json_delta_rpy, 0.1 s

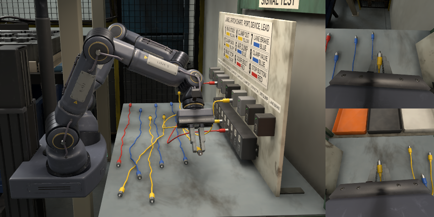R 508 -375 108, 5 -64 -77, -100 -9 0, 14. L 507 346 108, 5 63 -77, 100 -8 0, 13. Base. Camera 361 -1406 532, 4 96 -28, 100 -4 0

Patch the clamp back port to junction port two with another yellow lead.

{"right": {"position": {"x": 0.5, "y": 3.5, "z": 23.0}, "rotation": {"roll": 0.1, "pitch": 0.0, "yaw": 1.9}, "grip": 0.00}, "left": {"position": {"x": -0.4, "y": -3.5, "z": 23.8}, "rotation": {"roll": 0.4, "pitch": -0.2, "yaw": -2.5}, "grip": 0.00}}
